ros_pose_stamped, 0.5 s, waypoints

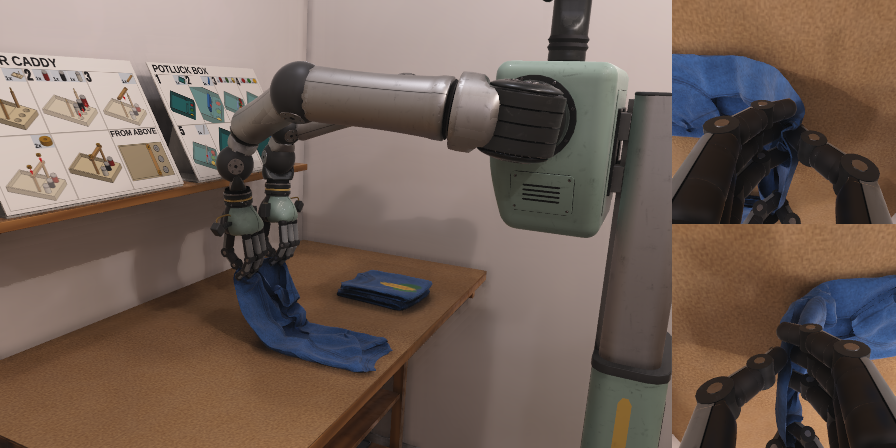R 649 -22 961, -5 9 -100, -100 0 5, 0, tips 0 -6 144, 23 3 145, 0 11 149, -23 3 146. L 648 101 962, -5 -8 -100, 100 -1 -5, 0, tips 0 10 144, 23 0 145, 0 -8 148, -23 0 146. Base. Camera -115 1138 1363, 45 -86 -22, -88 -47 4
right_pose: {position: {x: 0.6486, y: -0.0215, z: 0.9608}, orientation: {x: -0.706, y: 0.706, z: 0.048, w: 0.014}}
right_gripper: {position: 0.0000}
right_thumb: {thumb_x: 0.0000, thumb_y: -0.0060, thumb_z: 0.1443}
right_index: {index_x: 0.0230, index_y: 0.0034, index_z: 0.1455}
right_middle: {middle_x: 0.0000, middle_y: 0.0106, middle_z: 0.1487}
right_ring: {ring_x: -0.0230, ring_y: 0.0029, ring_z: 0.1456}
left_pose: {position: {x: 0.6480, y: 0.1013, z: 0.9619}, orientation: {x: 0.708, y: 0.704, z: -0.047, w: 0.013}}
left_gripper: {position: 0.0004}
left_thumb: {thumb_x: 0.0000, thumb_y: 0.0101, thumb_z: 0.1440}
left_index: {index_x: 0.0230, index_y: 0.0004, index_z: 0.1449}
left_middle: {middle_x: 0.0000, middle_y: -0.0080, middle_z: 0.1477}
left_ring: {ring_x: -0.0230, ring_y: -0.0003, ring_z: 0.1456}
base: {forward: 0.0000, left: 0.0000, turn_left: 0.000}

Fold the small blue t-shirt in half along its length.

right_pose: {position: {x: 0.6528, y: -0.0217, z: 0.9573}, orientation: {x: -0.706, y: 0.706, z: 0.049, w: 0.013}}
right_thumb: {thumb_x: 0.0000, thumb_y: -0.0014, thumb_z: 0.1424}
right_index: {index_x: 0.0230, index_y: 0.0042, index_z: 0.1455}
right_middle: {middle_x: 0.0000, middle_y: 0.0029, middle_z: 0.1459}
right_ring: {ring_x: -0.0230, ring_y: 0.0030, ring_z: 0.1456}
left_pose: {position: {x: 0.6523, y: 0.1013, z: 0.9585}, orientation: {x: 0.708, y: 0.704, z: -0.048, w: 0.013}}
left_gripper: {position: 0.0000}
left_thumb: {thumb_x: 0.0000, thumb_y: 0.0058, thumb_z: 0.1421}
left_index: {index_x: 0.0230, index_y: 0.0008, index_z: 0.1449}
left_middle: {middle_x: 0.0000, middle_y: -0.0007, middle_z: 0.1448}
left_ring: {ring_x: -0.0230, ring_y: 0.0019, ring_z: 0.1452}
